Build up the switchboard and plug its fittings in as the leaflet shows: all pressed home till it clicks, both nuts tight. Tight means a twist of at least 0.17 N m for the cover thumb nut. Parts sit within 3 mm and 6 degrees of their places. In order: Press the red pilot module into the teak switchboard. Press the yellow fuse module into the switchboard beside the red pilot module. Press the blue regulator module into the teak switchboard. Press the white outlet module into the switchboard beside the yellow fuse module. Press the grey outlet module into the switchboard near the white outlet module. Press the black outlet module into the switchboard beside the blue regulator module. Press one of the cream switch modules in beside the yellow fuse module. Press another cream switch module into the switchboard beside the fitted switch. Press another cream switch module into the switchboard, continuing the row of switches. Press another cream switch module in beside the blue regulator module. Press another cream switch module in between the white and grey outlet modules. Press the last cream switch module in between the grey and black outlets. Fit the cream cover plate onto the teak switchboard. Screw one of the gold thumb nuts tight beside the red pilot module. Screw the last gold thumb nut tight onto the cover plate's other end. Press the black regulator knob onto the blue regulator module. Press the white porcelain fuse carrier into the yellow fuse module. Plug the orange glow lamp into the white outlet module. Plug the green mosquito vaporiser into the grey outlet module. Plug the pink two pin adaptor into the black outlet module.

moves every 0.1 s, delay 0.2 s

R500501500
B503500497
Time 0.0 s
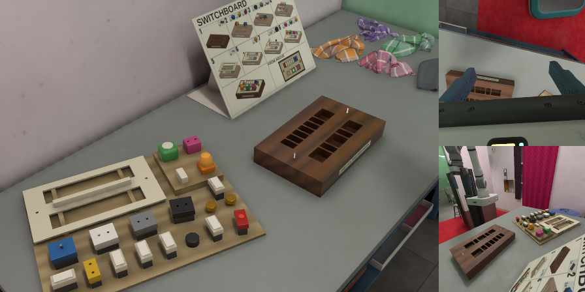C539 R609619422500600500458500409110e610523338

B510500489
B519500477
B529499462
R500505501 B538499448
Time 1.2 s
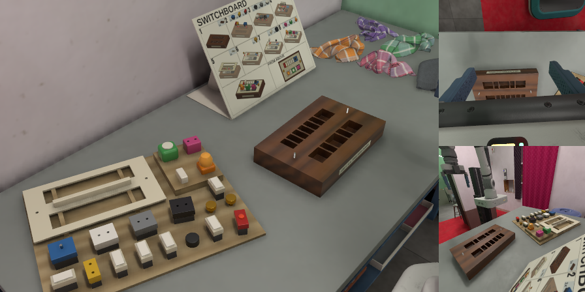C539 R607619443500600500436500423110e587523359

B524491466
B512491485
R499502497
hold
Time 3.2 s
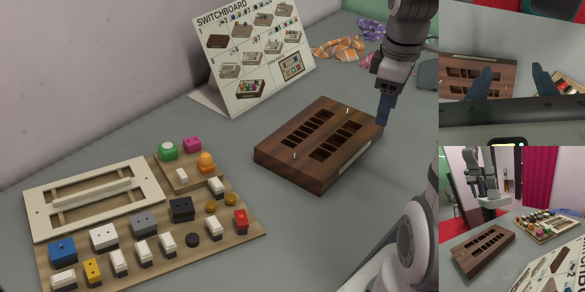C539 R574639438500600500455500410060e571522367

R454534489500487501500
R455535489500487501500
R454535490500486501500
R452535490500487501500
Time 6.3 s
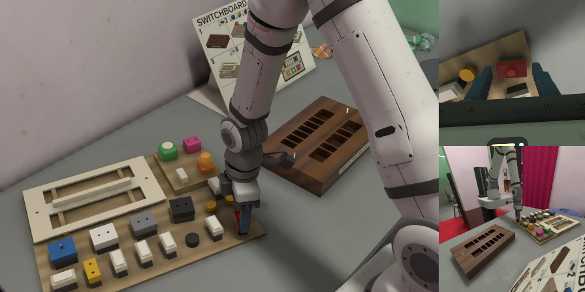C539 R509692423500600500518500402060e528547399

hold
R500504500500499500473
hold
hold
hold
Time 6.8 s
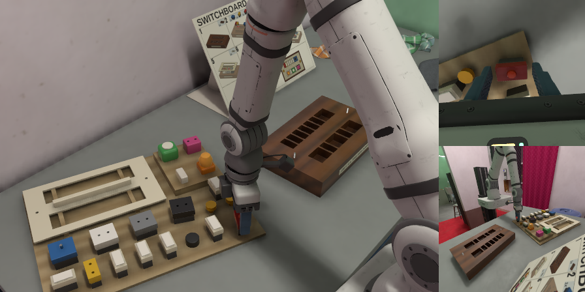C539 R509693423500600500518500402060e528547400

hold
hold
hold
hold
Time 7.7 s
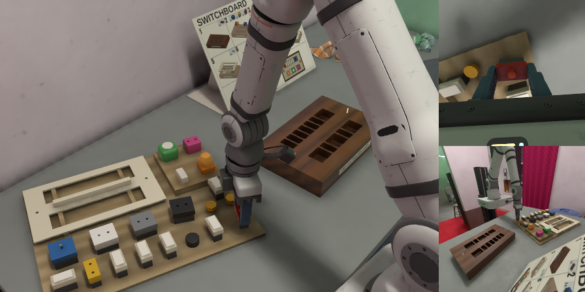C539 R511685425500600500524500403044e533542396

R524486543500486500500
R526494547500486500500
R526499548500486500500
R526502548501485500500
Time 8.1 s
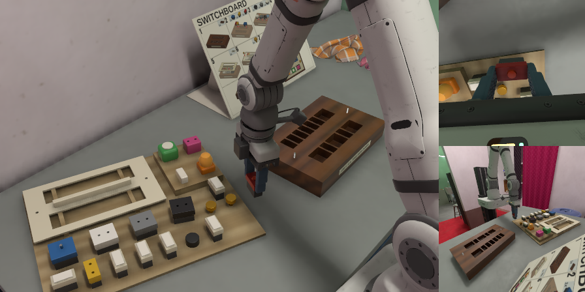C539 R519677442499600500542500409044e542540399

R526502549501485499500
R526502550501486499500
R526502550500486500500
R524504547500486500500
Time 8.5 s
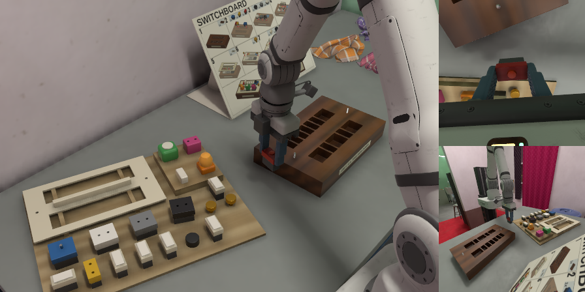C539 R530676462499600500560500420044e549545408

R522505543501487500500
R518508536501490500500
R515509528501493500500
R511511518500496500500
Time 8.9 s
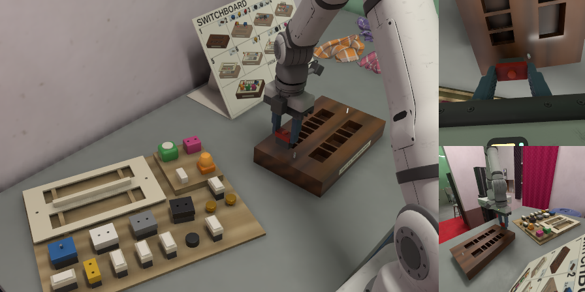C539 R538676478499600500572500430044e553550415

R506511510
R502509504
hold
R500504500
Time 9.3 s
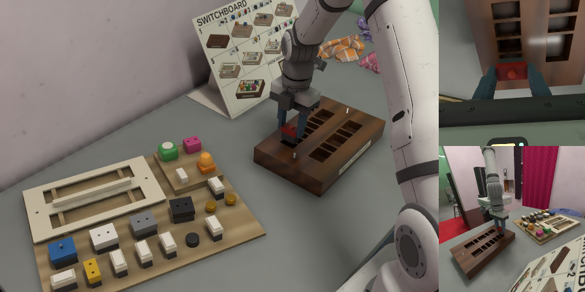C539 R542679484499600499575500434044e555555421

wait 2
R500508501500500499500
R499511502501500498500
R499513502
R499512501
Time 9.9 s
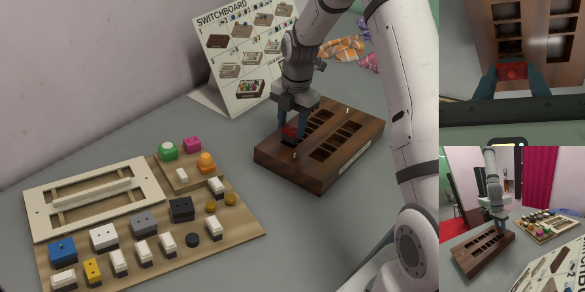C539 R542680485500600500575500434044e555556422

R500509499
hold
hold
R500505498498499500500
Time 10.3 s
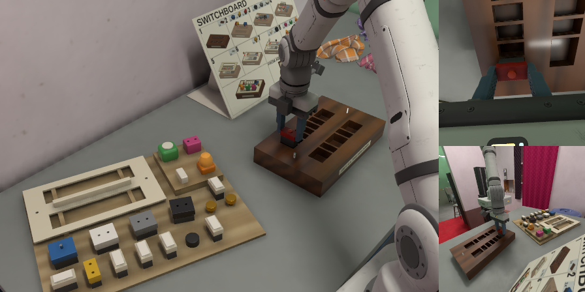C539 R541682485501600501575500434044e554557422

R499504497
hold
hold
R501504500
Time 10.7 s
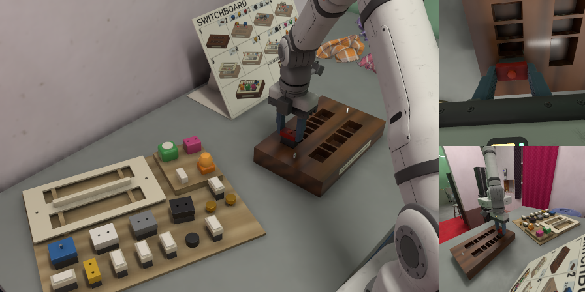C539 R541683485501600499576499435044e554557422

R501506500
hold
hold
hold
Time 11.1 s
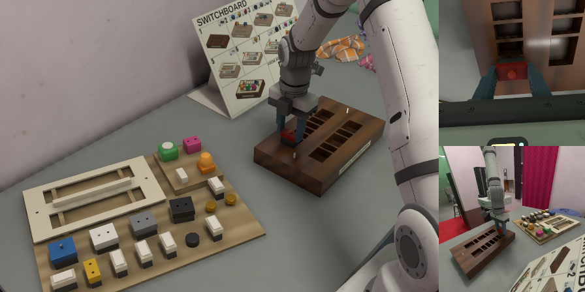C539 R541683485501600499576499435044e554558423

R500509500
R500515500
R500518500
R500519500
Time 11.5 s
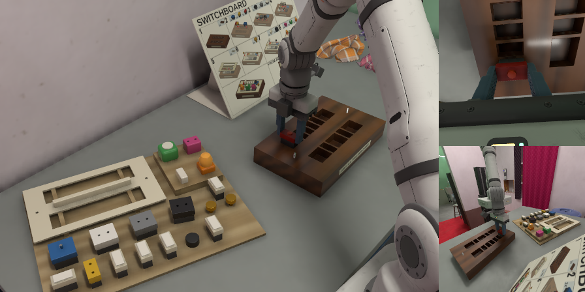C539 R541684485501600499576499435044e554558423

R500516500
R500515500
hold
hold
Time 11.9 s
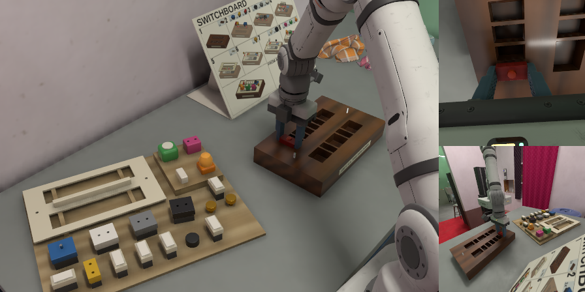C539 R541688485501600500576499435044e554561425

R500507500
R500505500
R500504500
hold
hold
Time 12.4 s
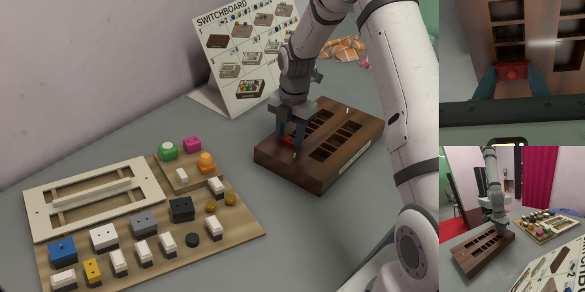C539 R541688485500600500576499435044e554560425

R500503500500500500514
R501503500500500500509
hold
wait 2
R500502499
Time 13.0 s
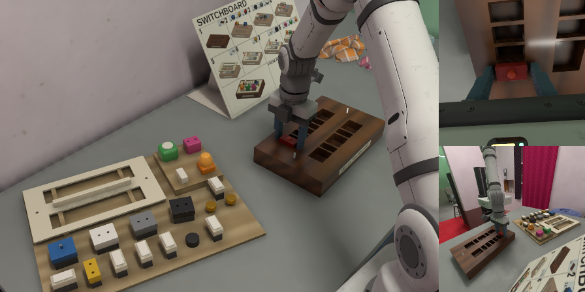C539 R541688485500600500576499435058e554560425

R499492499
R496483497500501500506
R485480487500502500500
R472484475500503500500
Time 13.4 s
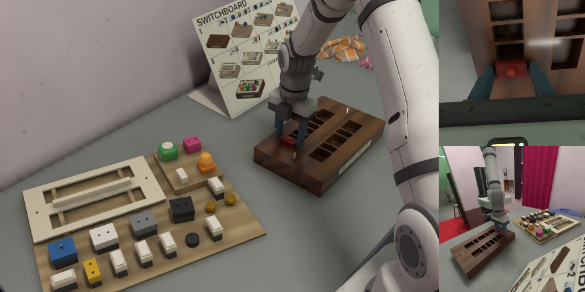C539 R541685485500600500576499435053e554559424

R461492465500504500500
R457499462499505500500
R455504460499505500500
R454506460500505500500
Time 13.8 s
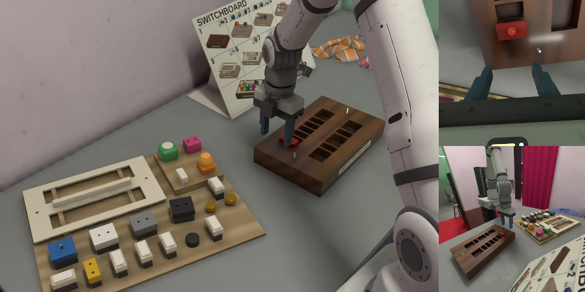C539 R527678472501600500572499430059e547550414

R455506459500505500500
R456506459500505500500
R456506459500505501500
R455506458500505501500
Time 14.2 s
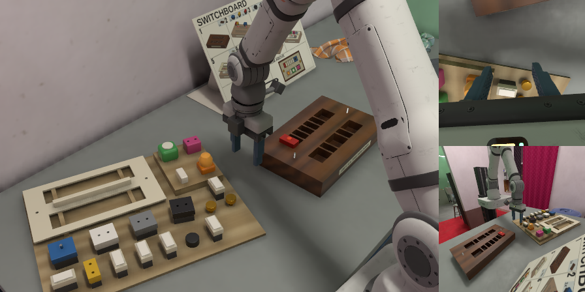C539 R509679456501600500567499425059e536547406

R455506458499505501500
R455506458499505500500
R454507459499505500500
R453507460500505500500
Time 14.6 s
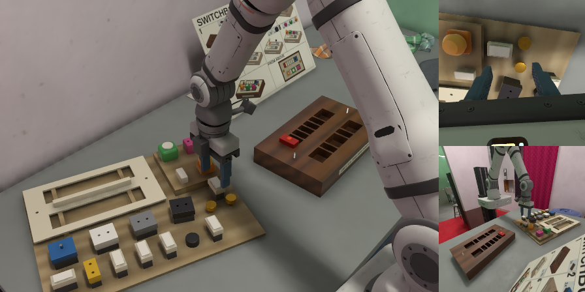C539 R491680439501600500561499421059e526547398

R454507461500505501500
R455506461500505501500
R456506461500505501500
R456506462500505500500
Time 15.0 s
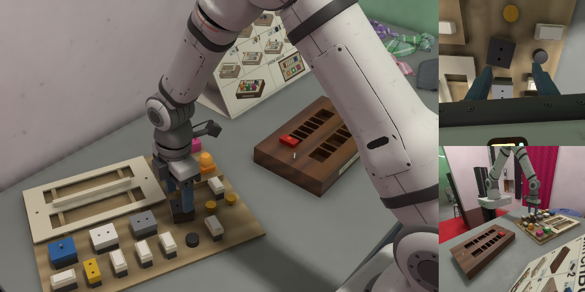C539 R472681422501600500555500417059e515548389

R456507462499505500500
R456507461499505501500
R457507461500505501500
R459507462500505501500
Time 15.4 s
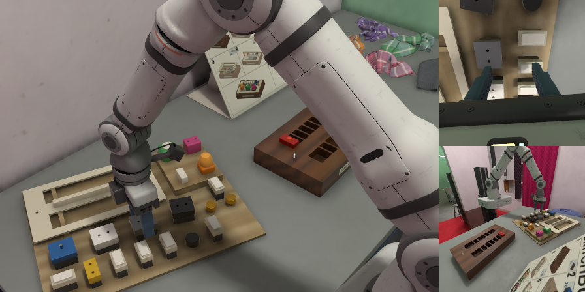C539 R457682409501600500550499413059e508551382

R464509467500504500500
R470511473499503501500
R479513481
R488514488
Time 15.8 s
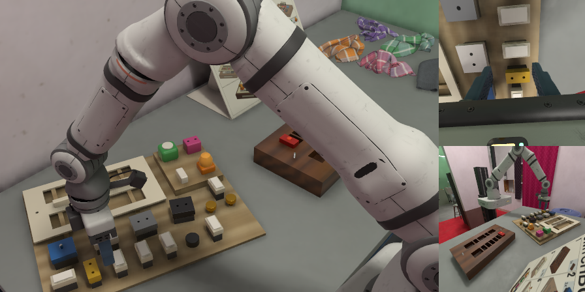C539 R440684393500600500544500410059e497557372

R495511495500500500500
hold
R500504500
hold
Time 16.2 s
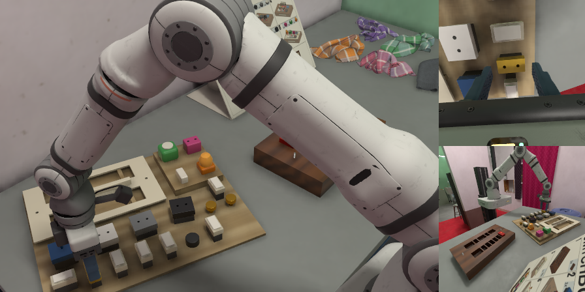C539 R436687390500600500543500410059e495559371

hold
R500511501
R500517501
R500520501
R500515501
R501510500
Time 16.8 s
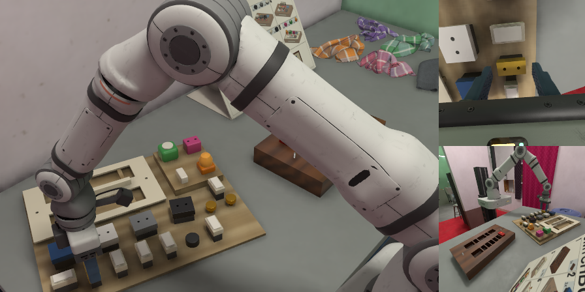C539 R436689390500600499544499410059e493561371

R501506500
hold
R500504500500499500473
hold
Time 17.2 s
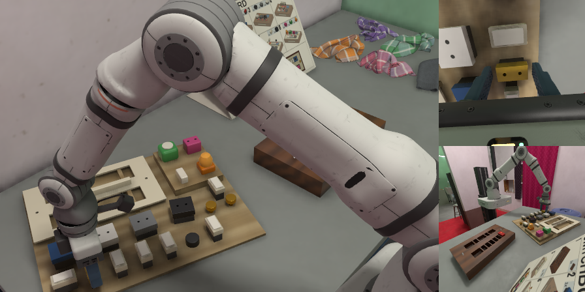C539 R436693390500600499544500410059e492563372

hold
hold
hold
hold
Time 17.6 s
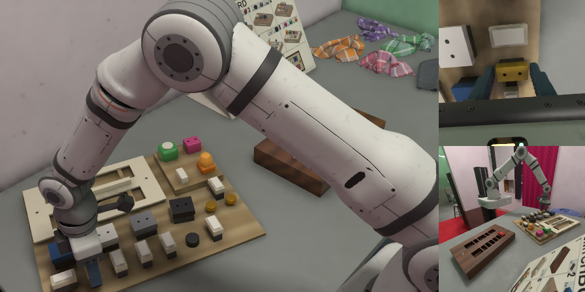C539 R436693390500600499544500410045e492563372

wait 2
R500492500
R501479501
R506467506
R514465512500499500500
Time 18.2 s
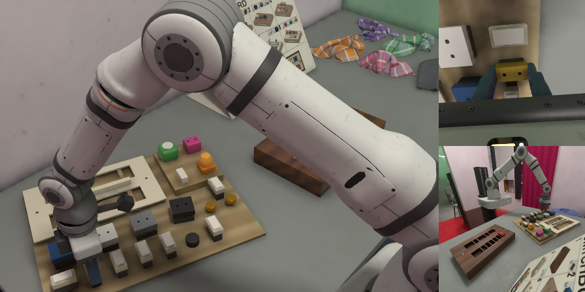C539 R436692390500600499544499410044e493563372

R525474523500497500500
R536486532500496500500
R543496537500495499500
R545499538500495499500
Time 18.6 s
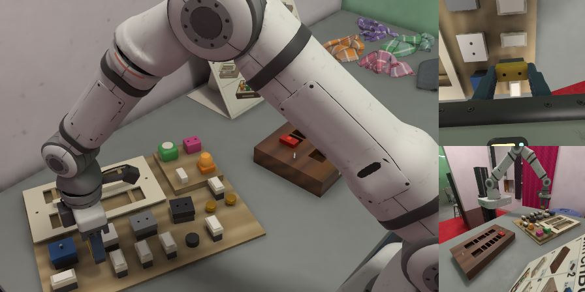C539 R441677395499600500546500411044e501552372

R545501538501495500500
R544501539501496500500
R544501540501496500500
R544501539500495499500
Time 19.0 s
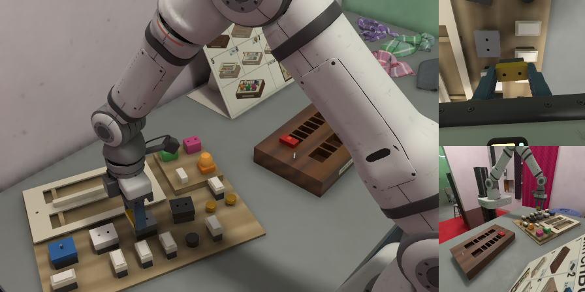C539 R461675412499600500553500415044e514546382

R544501540500495499500
R543500540500496500500
R542501540501496500500
R542502540501495500500
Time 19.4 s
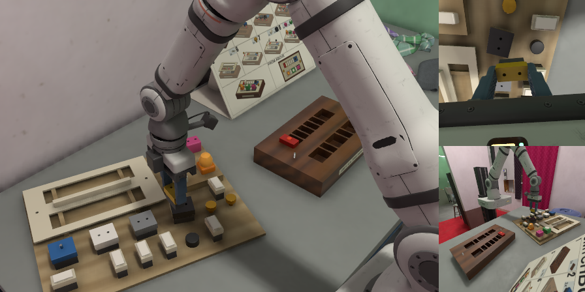C539 R477674427500600499557500418044e521544389

R543502539500495499500
R544501539500496499500
R544500538500496499500
R543499538501495500500
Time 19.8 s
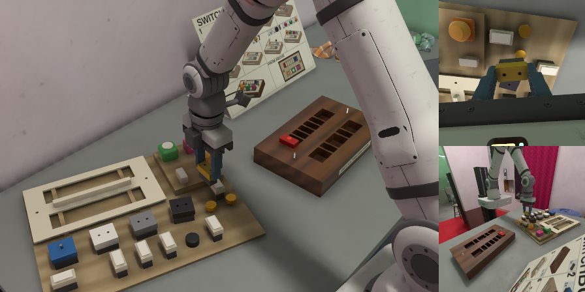C539 R496673445500600499563500422044e533543399

R542500538501495500500
R541502538500496500500
R541502538500496499500
R541501538500496499500
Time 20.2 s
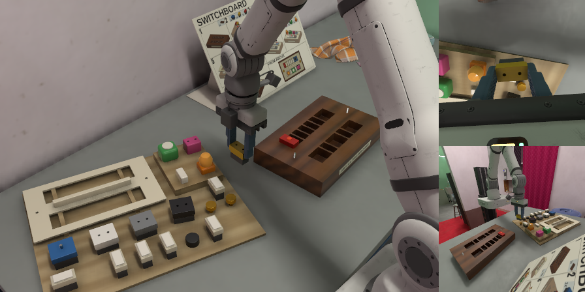C539 R513671460499600500568500427044e542545406

R542500538501495500500
R543501540501495500500
R542505538500496500500
R539511534500496499500
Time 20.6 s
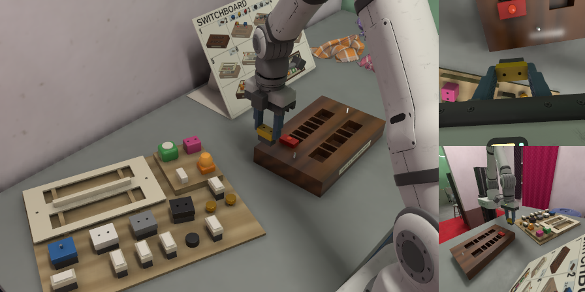C539 R528670474500600499572500430044e549547411

R528519525
R517525515
R507524506
R502519502
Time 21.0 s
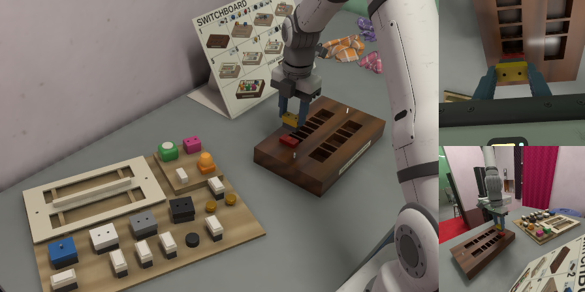C539 R544674488500600499575500434044e557555421

R501511500
hold
hold
hold
